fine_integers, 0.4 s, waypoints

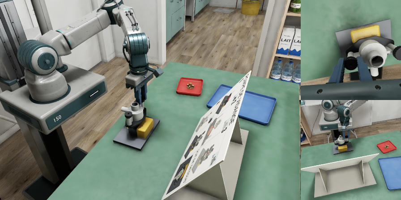R 417 154 133, 0 0 -100, 1 -100 0, 25. Camera 891 -442 674, -48 66 -59, 83 56 -4
41689,15367,13297,31399,222,-33,2535

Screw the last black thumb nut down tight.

41699,15413,13287,31406,-12,-29,3835
